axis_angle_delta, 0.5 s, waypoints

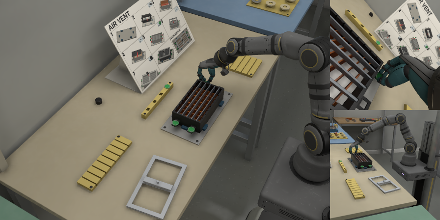R 536 -147 910, -1 0 -100, 100 0 -1, 8, tips 13 28 104, 20 50 105, 6 49 105. Base. Camera 75 924 1922, 36 -60 -71, -86 -50 -2

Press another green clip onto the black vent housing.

position: 0.0 0.1 -0.2; gripper: 0.0; thumb: 0.1 1.2 -0.3; index: -0.1 -0.7 -0.2; middle: -0.1 -0.7 -0.2
base: 0.0 0.0 0.0
